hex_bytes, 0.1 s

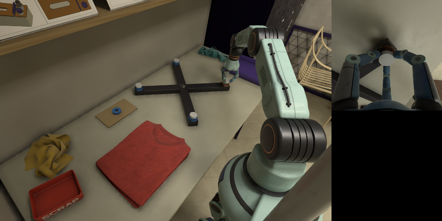R 407 692 995, 0 100 0, 45 0 -89, 36, tips 0 -26 146, 22 13 146, -23 13 146. Base. Camera 761, 2 70 71, 100 -4 0

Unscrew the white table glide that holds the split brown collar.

7FD8027FA7FA7FF55EDB88008177F67EC7EF7F58147F67FA800800800
